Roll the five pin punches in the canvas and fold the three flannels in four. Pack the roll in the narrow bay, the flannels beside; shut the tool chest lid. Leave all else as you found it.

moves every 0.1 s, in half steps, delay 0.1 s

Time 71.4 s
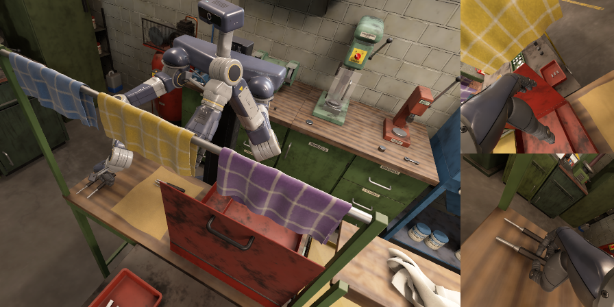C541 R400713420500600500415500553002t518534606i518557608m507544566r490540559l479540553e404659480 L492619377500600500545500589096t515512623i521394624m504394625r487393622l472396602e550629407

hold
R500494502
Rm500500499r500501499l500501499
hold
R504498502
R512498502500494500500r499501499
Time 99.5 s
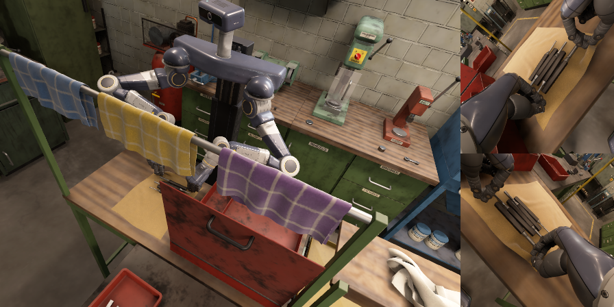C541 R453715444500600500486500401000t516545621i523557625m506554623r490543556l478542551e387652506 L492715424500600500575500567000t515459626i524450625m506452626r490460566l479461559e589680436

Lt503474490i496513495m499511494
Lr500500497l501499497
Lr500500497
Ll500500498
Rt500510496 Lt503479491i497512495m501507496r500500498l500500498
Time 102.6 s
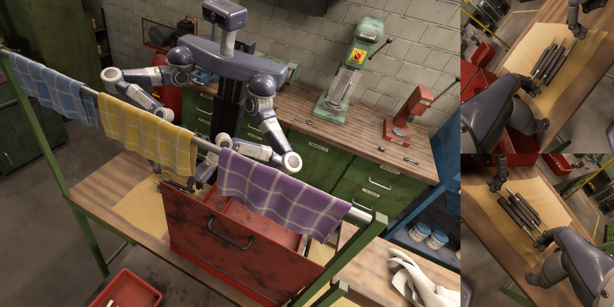C541 R453711450502600507486507401052t515513624i523580625m506580626r490540566l479539559e390645515 L497711425505600505574493567052t515487624i524420625m506420625r490460566l478461559e591676439

R487500472 L487500472 B485500500
R487500472 L485500473 B484500500
R487500472 L487500472e488488488 B484500500
R487498474 L487498474 B484500500
R487498474 L489498474 B485500500
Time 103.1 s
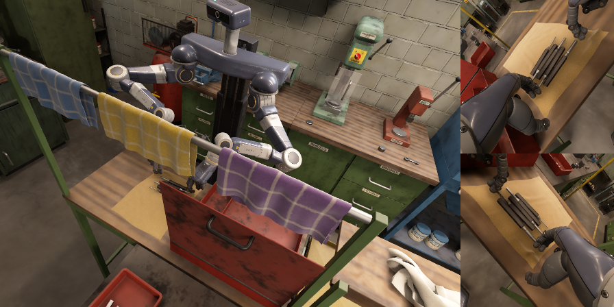C541 R453711449501600507486507401052t515513624i523580625m506580626r490540566l479539559e394644521 L497711425506600505574493567052t515487624i524420625m506420625r490460566l478461559e592674444

R487500474 L487500476 B485500500
R489498476e504492490 L487500476 B486500500
R489498478 L489500478 B487500500
R489498482 L491498480 B489500500
R491500484 L493498484 B490500501
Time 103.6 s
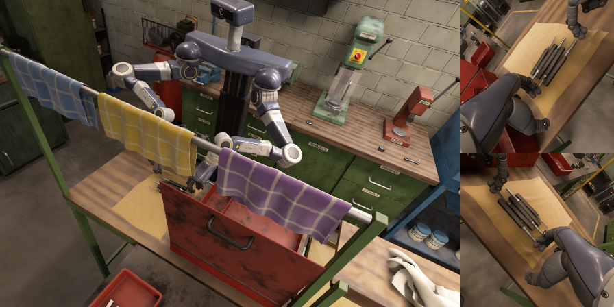C541 R452711450501600507486507401052t515513624i523580625m506580626r490540566l479539559e398643525 L497712425505600505574493567052t515487624i524420625m506420625r490460566l478461559e592672448

R493500486 L493498486 B491500501
R496500488 L494500490 B493500500
R498498492 L496498492 B495500499
R498498496 B497500500
L500500498
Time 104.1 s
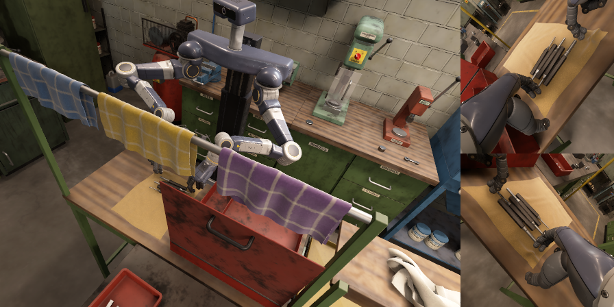C541 R453711450501600507486507401052t515513624i523580625m506580626r490540566l479539559e400643527 L497711425505600505574493567052t515487624i524420625m506420625r490460566l478461559e592672450

hold
R500500502
hold
hold
R500502502 L500500502
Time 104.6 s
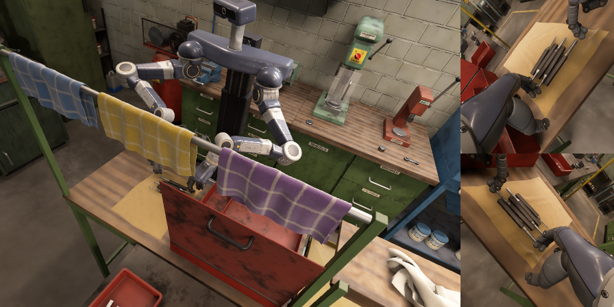C541 R453712449502600507486507401052t515513624i523580625m506580626r490540566l479539559e400643527 L498712425505600504574493567052t515487624i524420625m506420625r490460566l478461559e592672450

R500504502 L500504502
R500506502 L500508502
R502508502 L502508502
R502508502 L502508502
R502508502 L502508502
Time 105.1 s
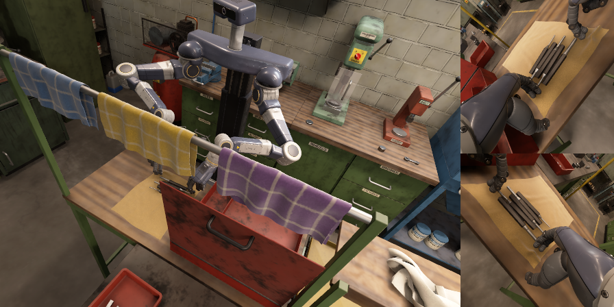C541 R453714450501600507486507401052t515513624i523580625m506580626r490540566l479539559e400645527 L498714425505600504574493567052t515487624i524420625m506420625r490460566l478461559e592673451

R502506506 L502508506
R504504512 L504504512
R509502516 L509500516
R511502520 L511500518
R509502520 L509500518
